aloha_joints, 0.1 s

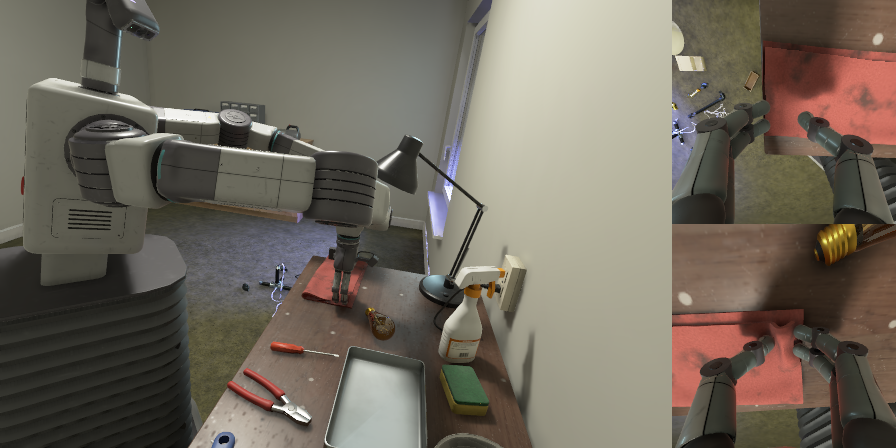R joints 104 44 -116 89 -87 68 0, 561 -218 783, -1 -2 -100, -72 -70 2, 20, tips 0 -19 145, 12 19 146, -12 17 146. L joints 101 0 -116 41 -69 70 -98, 689 -31 827, 5 -5 -100, -72 -70 0, 30, tips 0 24 145, 12 -23 147, -12 -23 147. Torso joints 204. Camera 49 -885 1297, 54 77 -35, 83 -54 9
[1.769, 0.006, -2.025, 0.724, -1.198, 1.217, -1.712, 0.24, 0.000, 0.024, 0.145, 0.012, -0.023, 0.147, -0.012, -0.023, 0.147, 1.811, 0.768, -2.016, 1.552, -1.526, 1.190, -0.007, 0.16, 0.000, -0.019, 0.145, 0.012, 0.019, 0.146, -0.012, 0.017, 0.146, 0.204]

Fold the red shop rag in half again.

[1.769, 0.006, -2.025, 0.724, -1.198, 1.217, -1.712, 0.24, 0.000, 0.024, 0.145, 0.012, -0.023, 0.147, -0.012, -0.023, 0.147, 1.806, 0.753, -2.013, 1.531, -1.513, 1.202, -0.016, 0.10, 0.000, -0.015, 0.145, 0.012, 0.015, 0.146, -0.012, 0.012, 0.146, 0.204]
